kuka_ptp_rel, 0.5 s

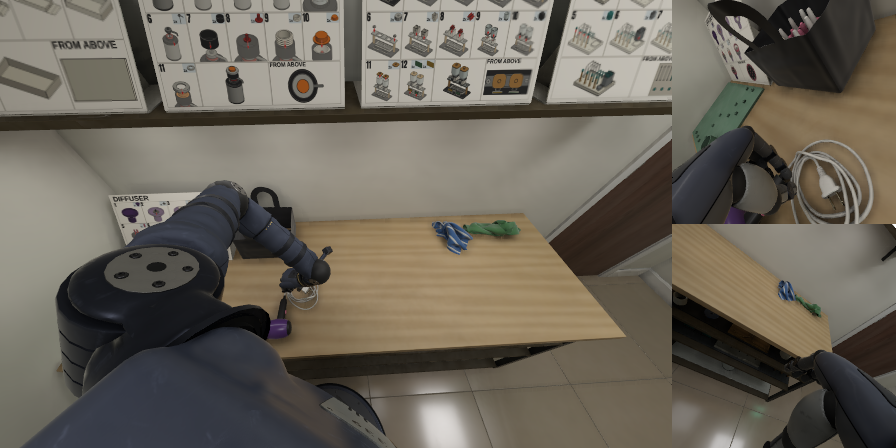R joints -21 119 -49 112 -121 -25 -157, 313 -482 282, 0 0 -100, 87 50 0, 96, tips 15 -12 123, 21 106 124, 4 106 125, -13 107 122, -28 104 102. L joints 57 49 -119 94 -131 79 -9, 320 389 68, -7 -1 -100, 21 -98 0, 0, tips 15 -37 125, 16 -56 125, 6 -44 74, -10 -40 66, -21 -39 60. Torso joints 938. Base. Head 37 49. Camera 112 47 847, 53 40 -75, 61 -80 0

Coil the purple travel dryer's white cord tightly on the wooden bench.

R: PTP_REL {A1 -0.04, A2 -0.02, A3 0.02, A4 -0.05, A5 -0.03, A6 -0.03, A7 0.03}
L: PTP_REL {A1 2.83, A2 2.66, A3 0.76, A4 5.46, A5 1.10, A6 3.71, A7 0.37}
L: GRIP(37.0)
L: SET_thumb({thumb_x -0.3, thumb_y 30.0, thumb_z 0.2})
L: SET_index({index_x -1.2, index_y -30.3, index_z -0.1})
